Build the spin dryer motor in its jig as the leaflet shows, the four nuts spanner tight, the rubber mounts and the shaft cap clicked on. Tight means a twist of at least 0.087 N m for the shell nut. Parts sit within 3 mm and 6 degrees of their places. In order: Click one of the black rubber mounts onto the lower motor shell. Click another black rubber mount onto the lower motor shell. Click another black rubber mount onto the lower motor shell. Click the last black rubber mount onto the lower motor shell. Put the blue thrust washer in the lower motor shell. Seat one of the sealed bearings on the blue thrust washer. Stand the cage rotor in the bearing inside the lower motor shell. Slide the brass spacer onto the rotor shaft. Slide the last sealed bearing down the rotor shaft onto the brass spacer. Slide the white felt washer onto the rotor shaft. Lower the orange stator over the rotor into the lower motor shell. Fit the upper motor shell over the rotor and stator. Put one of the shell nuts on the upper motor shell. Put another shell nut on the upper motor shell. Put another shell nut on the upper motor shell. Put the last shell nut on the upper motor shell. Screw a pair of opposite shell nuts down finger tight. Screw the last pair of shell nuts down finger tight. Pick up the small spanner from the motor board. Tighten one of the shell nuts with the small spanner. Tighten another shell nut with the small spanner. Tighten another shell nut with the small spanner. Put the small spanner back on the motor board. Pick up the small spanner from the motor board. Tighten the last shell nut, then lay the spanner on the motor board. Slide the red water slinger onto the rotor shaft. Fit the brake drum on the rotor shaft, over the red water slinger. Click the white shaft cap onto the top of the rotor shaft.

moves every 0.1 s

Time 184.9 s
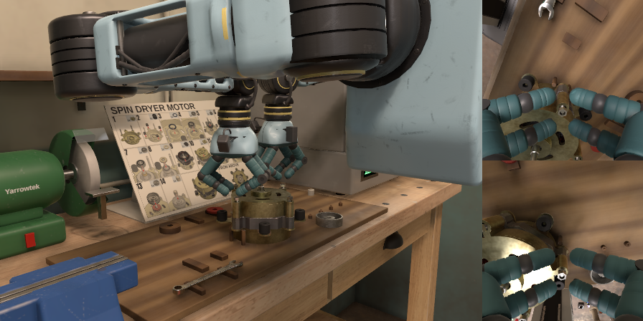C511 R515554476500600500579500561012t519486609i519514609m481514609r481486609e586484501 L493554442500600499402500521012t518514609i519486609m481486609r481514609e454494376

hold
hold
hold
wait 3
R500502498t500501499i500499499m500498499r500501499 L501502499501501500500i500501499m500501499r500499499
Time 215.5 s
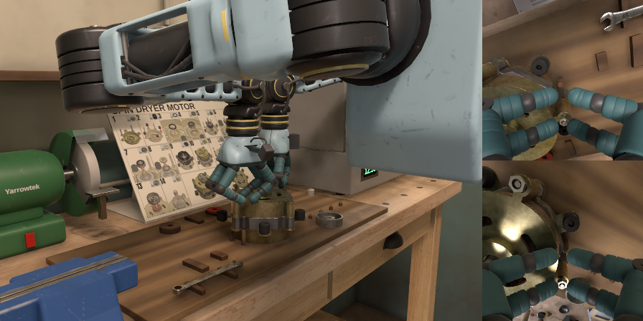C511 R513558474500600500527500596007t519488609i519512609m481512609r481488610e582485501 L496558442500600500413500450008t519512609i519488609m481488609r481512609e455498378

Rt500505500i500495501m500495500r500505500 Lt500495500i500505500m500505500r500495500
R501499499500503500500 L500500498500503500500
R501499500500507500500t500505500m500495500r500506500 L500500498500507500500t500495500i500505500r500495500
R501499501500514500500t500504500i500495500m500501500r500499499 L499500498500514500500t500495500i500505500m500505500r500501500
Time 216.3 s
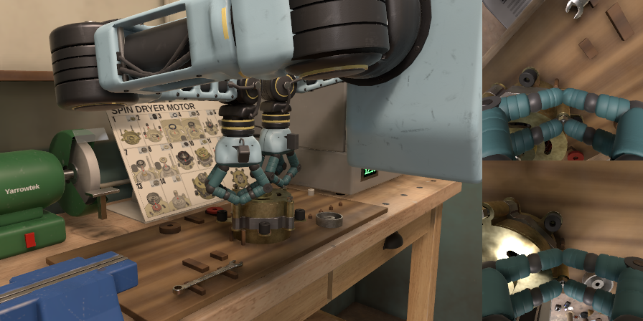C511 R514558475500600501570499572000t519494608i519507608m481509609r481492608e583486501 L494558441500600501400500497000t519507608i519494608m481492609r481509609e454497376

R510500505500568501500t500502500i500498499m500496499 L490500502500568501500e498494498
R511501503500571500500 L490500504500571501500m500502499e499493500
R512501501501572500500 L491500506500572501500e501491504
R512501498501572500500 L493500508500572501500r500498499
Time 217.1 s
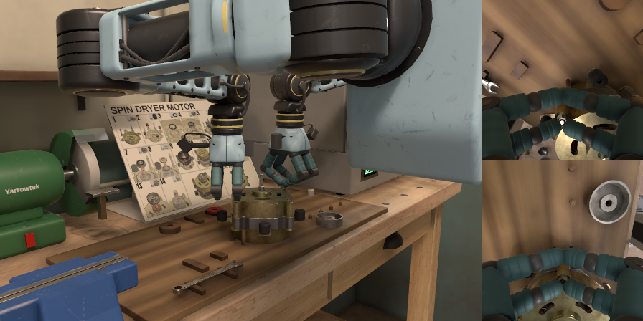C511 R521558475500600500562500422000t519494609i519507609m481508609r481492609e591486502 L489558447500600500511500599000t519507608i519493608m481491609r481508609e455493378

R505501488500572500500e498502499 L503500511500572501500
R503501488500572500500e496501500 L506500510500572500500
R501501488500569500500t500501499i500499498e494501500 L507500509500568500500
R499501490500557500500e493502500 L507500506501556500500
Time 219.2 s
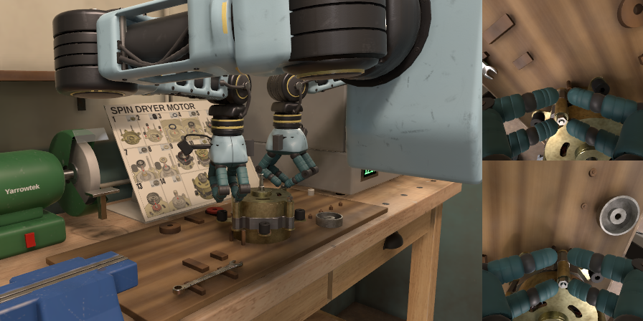C511 R520558477501600500590499457008t519488609i519512609m481512610r481488609e589486502 L489558445499600501465499594007t519512609i519489609m481488609r481512609e454494377

R489499500500426500500 L508500490500426499500e498505495
R489499498500426500500 L510500491500426499500
R489500495500427501500 L510499494500427499500
R490500493500427501500 L511499496500427500500
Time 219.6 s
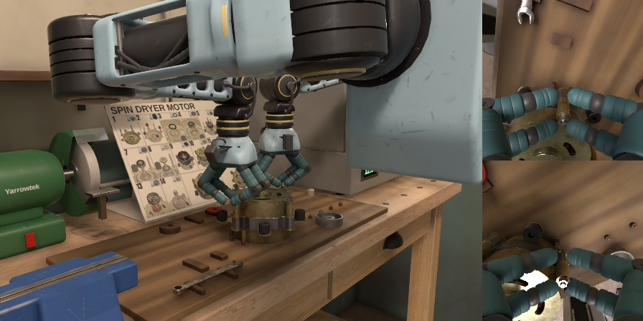C511 R516558476501600500590499543008t519488609i519512609m481512609r481488609e585486501 L492558442500600501405499533007t519512609i519489609m481488609r481512609e454495376

R492500491500427500500e488498498 L512500499500427500500
R494499490500432500500e489497498 L512500500500432499500
R497499493500453500500 L508500501500453499500
hold
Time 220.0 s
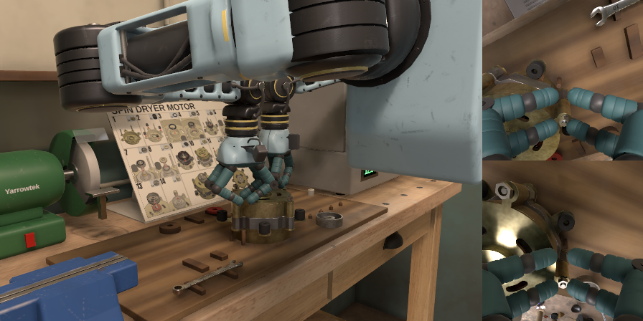C511 R513558474500600500533499594008t519488609i519512609m481512609r481488609e582485501 L496558442500600500410500456007t519512609i519489609m481488609r481512609e455498377

L501500499500493500500
Rt500501500
hold
Rt500505500i500495500m500495500r500505500 Lt500495500i500505500m500505500r500495500
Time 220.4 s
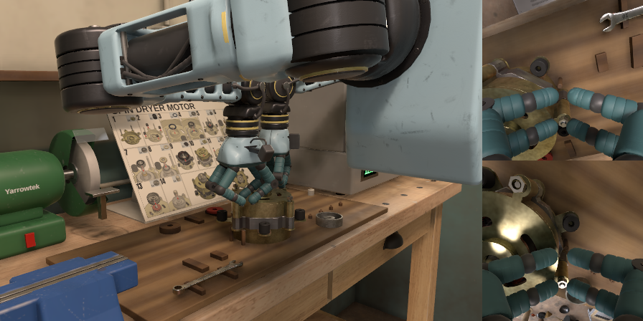C511 R513558474500600500527500596007t519488609i519512609m481512609r481488609e582485501 L496558442500600500413500450007t519512609i519489609m481488609r481512609e455498378

R501500499500503500500t500505500 L500499499500503500500
R501500500500507500500t500505500i500495500m500495500r500505500 L499499499500507500500t500495500i500505500m500505500r500497500
R501500501500513500500t500504500i500495500m500500499r500499500 L499499498500513500500t500495500i500504500m500505500r500501500
R502500502500521500500t500501499i500498498m500497498r500502498 L498500498500522500500t500499499i500501499m500501499r500498499
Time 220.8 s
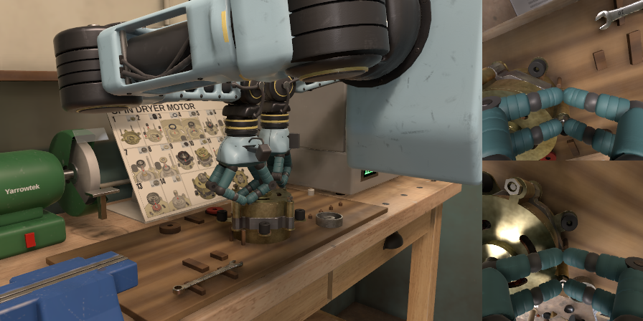C511 R513558474500600500534500594000t519494609i519507610m481508609r481491609e582485501 L496558442500600500410500457000t519507609i519493609m481492609r481509609e455498377

R504501504500536500500t500503497i500496496m500494496r500505496 L495500498500536500500i500502498m500501498r500497498
R505500505501550501500t500501499i500498498m500496499r500504499 L492500498500550500500m500501498
R508500506501562501500t500501499r500504499e508500501 L491500499500561500500
R510500505501568501500i500498499e509499501 L490500501500567501500
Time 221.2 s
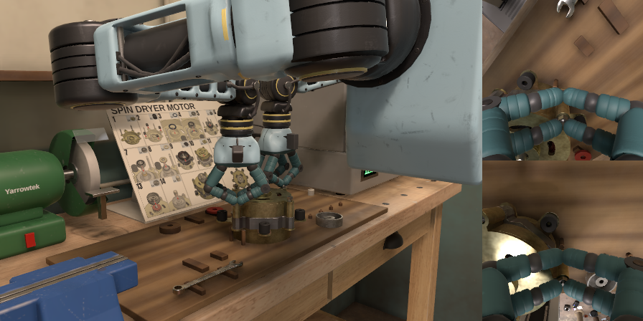C511 R515558476500600500576500565000t519494609i519507609m481509609r481492609e585486501 L493558441500600500400500508000t519507609i519494609m481492609r481509609e454497376

R511501503500571500500m500496498e511500502 L490500504500571501500i500501499
R512501501500572500500e510501501 L491500506500572501500
R512501499500572500500 L493499508500572501500
R512501496501572500500 L495499509500572501500
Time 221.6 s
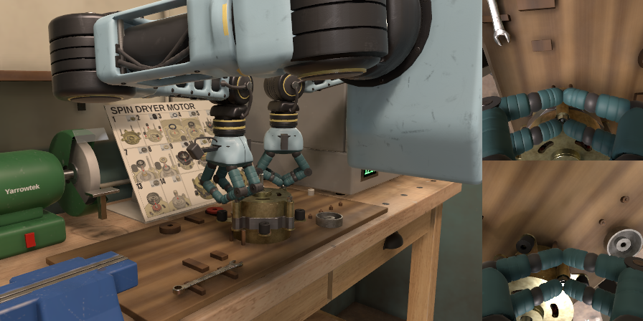C511 R518558477500600500599500485000t519494609i519507609m481508609r481492609e589485502 L490558443500600500440500580000t519507609i519493608m481492609r481509609e454495376

R510501494501572500500 L497499510500572501500
R509501492500572500500 L499500511500572501500
R507501490500572500500e502501501 L501500511500572500500e505493510
R505501489500572500500e498501500 L503500510500572500500
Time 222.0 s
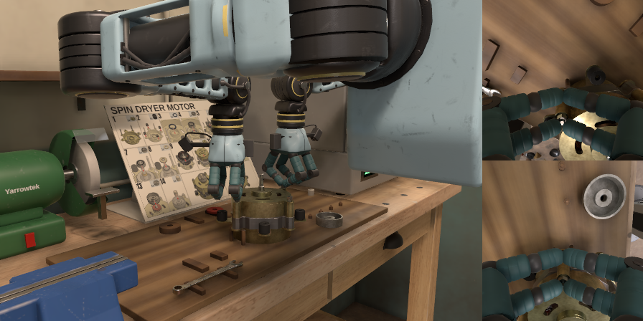C511 R522558475499600500553501415000t519494609i519507609m481509609r481492609e591487502 L489558447500600500521500598000t519507609i519493608m481491609r481508609e455493379

R503501488500572500500e497499500 L506500509500572500500
R501501488500568500500 L507500508501568500500
R499501490500556500500 L507500506501556500500
R499501492500541500500 L506500504501541500500
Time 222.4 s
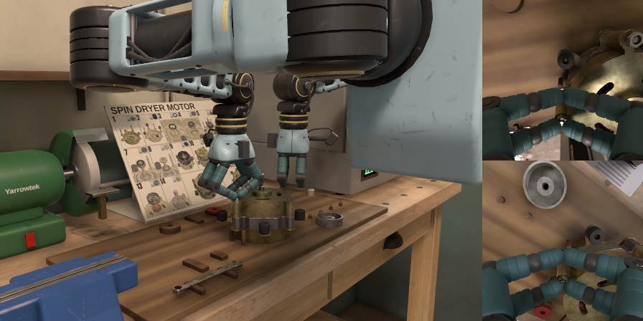C511 R522558471500600501476501403000t519494609i519507609m481508609r481492609e590487502 L491558450500600500585500552000t519507609i519493608m481491609r481508608e457492382

R499501495499523500500i500498499 L504500502500523500500
L502500500500510500500
hold
R500501499500500499500 Lt500499499
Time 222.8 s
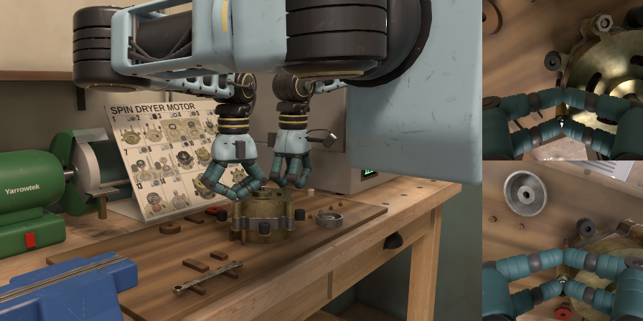C511 R522558470500600500456500410000t519494609i519507609m481508609r481492609e590487502 L492558451500600500594500533000t519507609i519493608m481491609r481508608e457492383

Li500502499m500504498r500498499
hold
R501501500500496500500i500499498 L501500499500497500500
R501501502500485500500t500499500i500501499m500498499r500501499 L499500498500485500500t500501500i500500499m500502498r500500499
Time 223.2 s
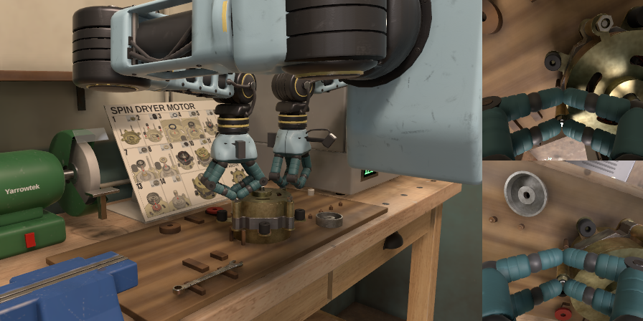C511 R522558470500600501457501410000t519494609i519507609m481508609r481492609e589487502 L492558451500600500594500534000t519507608i519494608m481491609r481508609e457492383

R502501504500470500500t500496500i500504500m500501499r500498499 L497500497500470500500t500503500i500497500m500499499r500502500
R502501507500453499500t500494501i500505501m500503500r500497500 L495500495500453500500t500504501i500495501m500497500r500504501
R501500509500441499500m500504500r500496500 L494499493500442500500t500504501i500495501r500504501
R499500510500435499500t500498500e501496500 L494499491500435500500e497503495
